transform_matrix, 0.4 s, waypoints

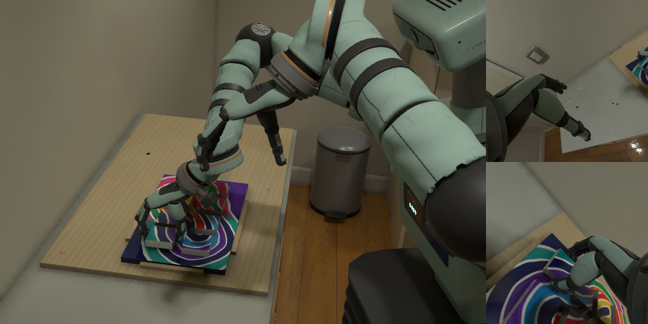R 545 -151 901, 0 0 -100, 96 -27 0, 44, tips 13 11 105, 17 68 105, 3 68 105. L 449 120 1196, 0 0 -100, -100 0 0, 81, tips 13 10 103, 18 -89 104, 3 -90 105. Base. Camera 571 834 1565, -15 -88 -46, -99 14 6
right matrix: 0.269 0.963 -0.001 0.545 0.963 -0.269 0.001 -0.151 0.001 -0.002 -1.000 0.901; gripper: 0.044; thumb: 0.013 0.011 0.105; index: 0.017 0.068 0.105; middle: 0.003 0.068 0.105
left matrix: 0.001 -1.000 -0.002 0.449 -1.000 -0.001 0.000 0.120 0.000 0.002 -1.000 1.196; gripper: 0.081; thumb: 0.013 0.010 0.103; index: 0.018 -0.089 0.104; middle: 0.003 -0.090 0.105
base: 0.000 0.000 0.000

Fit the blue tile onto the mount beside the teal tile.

right matrix: 0.269 0.963 -0.001 0.543 0.963 -0.269 0.001 -0.152 0.000 -0.001 -1.000 0.898; gripper: 0.029; thumb: 0.014 0.034 0.101; index: 0.017 0.054 0.103; middle: 0.004 0.059 0.104
left matrix: 0.001 -1.000 -0.001 0.449 -1.000 -0.001 0.000 0.120 0.000 0.001 -1.000 1.196
